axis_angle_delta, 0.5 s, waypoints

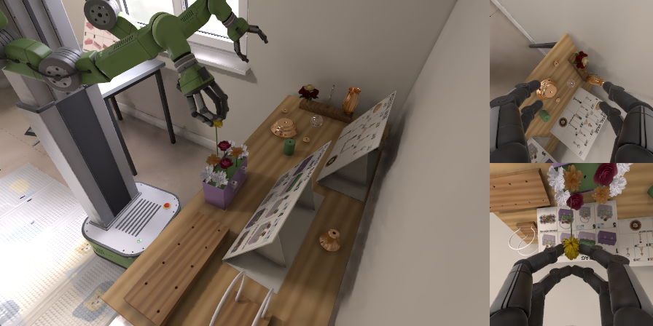R 611 -18 1109, 59 -15 -80, 24 97 0, 16, tips 19 -15 145, 18 17 146, -18 6 142, -18 -6 142. L 511 538 1095, 53 41 -74, 58 46 67, 95, tips 18 56 147, 18 -55 147, -18 -55 147, -18 55 147. Base. Camera 909 -557 1535, -26 66 -70, 92 38 2

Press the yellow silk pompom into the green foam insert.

right position: -0.7 3.9 -4.5; rotation: 0.73 0.49 0.48 0.3; gripper: 0.1; thumb: 0.0 1.4 -0.6; index: 0.0 -2.1 -0.8; middle: 0.0 -0.8 -0.4; ring: 0.0 0.9 -0.4
left position: 0.0 -0.1 0.0; gripper: 9.5; thumb: 0.0 0.0 0.0; index: 0.0 -0.1 0.0; middle: 0.0 0.0 0.0; ring: 0.0 0.0 0.0
base: 0.0 0.0 0.0
